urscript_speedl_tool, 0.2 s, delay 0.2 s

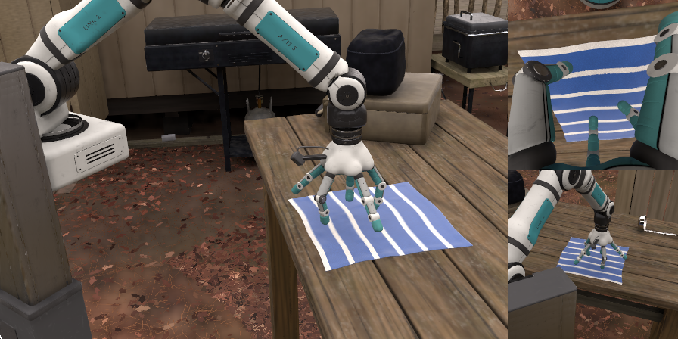R 156 568 1049, 0 100 0, 78 0 63, 95, tips 0 -61 147, 113 -37 129, 31 43 147, -31 43 147, -113 -37 129. Camera 627, -2 41 91, 100 6 0

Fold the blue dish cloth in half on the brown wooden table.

speedl(in_tool([-0.081, -0.061, -0.013, 0.00, 0.00, 1.38]), a=5)
rq_move(154)
set_thumb([0.000, 0.033, 0.000])
set_index([0.000, 0.000, 0.000])
set_middle([-0.021, -0.032, 0.000])
set_ring([0.021, -0.032, 0.000])
set_little([0.000, 0.000, 0.000])
